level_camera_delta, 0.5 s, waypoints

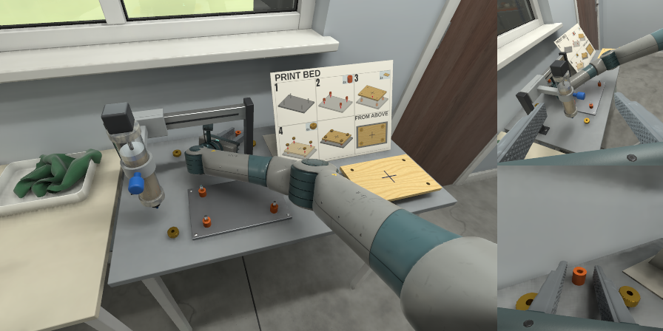R -38 555 749, 41 26 87, 90 0 -43, 43. L -383 183 181, 71 44 55, 62 0 -79, 110. Base. Head -14 44. Camera 573, 0 70 72, 100 0 0

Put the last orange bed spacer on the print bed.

R500500501500500500458 L500500500 B500500500
